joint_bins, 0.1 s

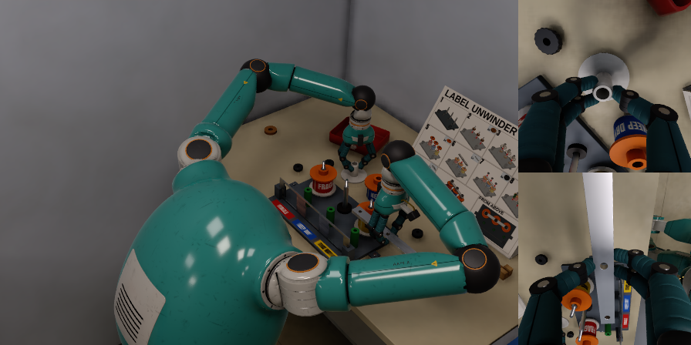R joints 114 67 -59 124 110 -100 -97, 388 -134 1001, 1 0 -100, -100 -5 -1, 17, tips 0 -18 144, 12 16 145, -12 16 145. L joints 121 64 -97 85 -74 78 13, 577 228 892, 0 1 -100, 87 -50 -1, 13, tips 0 15 144, 12 -16 146, -12 -13 145. Torso joints 399. Base. Camera -437 -959 2104, 39 68 -63, 86 -51 -2

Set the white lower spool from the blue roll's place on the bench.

128 128 128 128 128 128 128 4 128 128 128 128 128 128 128 128 128 128 128 128 128 128 128 128 0 128 135 134 128 119 134 128 120 133 128 128 128 128
